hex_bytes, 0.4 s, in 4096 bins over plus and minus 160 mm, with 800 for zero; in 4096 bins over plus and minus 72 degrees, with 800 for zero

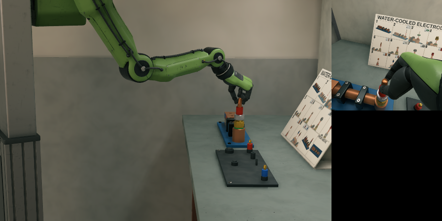R 274 397 1967, 4 91 42, 100 0 -8, 3, tips 18 33 124, 16 57 126, 6 45 63, -10 43 56. Base. Camera 560, 0 22 98, 100 -1 0

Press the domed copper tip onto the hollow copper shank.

82A8027A6800800800FFF800800800800800800800800800800800800800800800
